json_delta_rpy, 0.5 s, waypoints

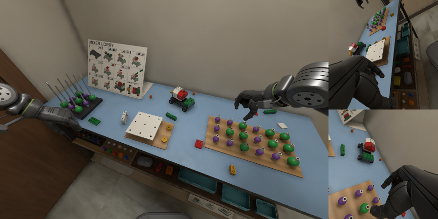R 432 -273 204, 0 0 -100, 99 17 0, 26, tips 13 13 105, 13 66 105, 5 37 62, -8 33 56, -18 33 50. L 406 352 130, 0 0 -100, -25 97 0, 29, tips 12 -10 104, 12 -69 105, 5 -36 62, -8 -33 55, -18 -32 50. Base. Head 0 46. Camera 132 -4 526, 70 0 -72, 0 -100 0

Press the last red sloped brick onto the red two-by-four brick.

{"right": {"position": {"x": 1.2, "y": 7.7, "z": 1.5}, "rotation": {"roll": -0.2, "pitch": 0.0, "yaw": 0.0}, "thumb": {"thumb_x": 0.0, "thumb_y": 0.1, "thumb_z": 0.0}, "index": {"index_x": 0.3, "index_y": -0.8, "index_z": 0.2}, "middle": {"middle_x": -0.5, "middle_y": 0.0, "middle_z": -0.2}, "ring": {"ring_x": -0.1, "ring_y": -0.1, "ring_z": -0.6}, "little": {"little_x": 0.2, "little_y": 0.1, "little_z": -0.5}}, "left": {"position": {"x": 1.0, "y": 7.0, "z": -3.3}, "rotation": {"roll": -0.2, "pitch": 0.0, "yaw": 0.0}, "grip": 0.37, "thumb": {"thumb_x": 0.1, "thumb_y": 0.3, "thumb_z": 0.0}, "index": {"index_x": 0.4, "index_y": 0.6, "index_z": 0.1}, "middle": {"middle_x": 0.0, "middle_y": 0.2, "middle_z": -0.1}, "ring": {"ring_x": -0.1, "ring_y": 0.0, "ring_z": -0.7}, "little": {"little_x": 0.4, "little_y": -0.1, "little_z": -0.5}}, "base": {"forward": -11.6, "left": -39.6, "turn_left": -2.2}}
